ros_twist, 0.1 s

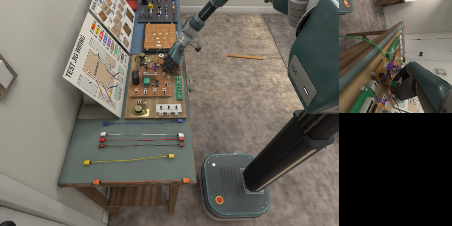R 451 -424 820, 72 5 -69, -1 100 6, 2, tips 13 35 124, 15 60 126, 7 45 63, -10 43 56, -22 42 51. Base. Camera 455 369 1550, -3 -57 -82, -100 3 1

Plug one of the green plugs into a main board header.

twist: {linear: {x: 0.001, y: -0.001, z: 0.009}, angular: {x: 0.00, y: 0.00, z: 0.00}}
gripper: {position: 0.000}
thumb: {thumb_x: 0.000, thumb_y: 0.000, thumb_z: 0.000}
index: {index_x: 0.000, index_y: 0.000, index_z: 0.000}
middle: {middle_x: 0.000, middle_y: 0.000, middle_z: 0.000}
ring: {ring_x: 0.000, ring_y: 0.000, ring_z: 0.000}
little: {little_x: 0.000, little_y: 0.000, little_z: 0.000}
cmd_vel: {linear: {x: 0.000, y: 0.000}, angular: {z: 0.00}}
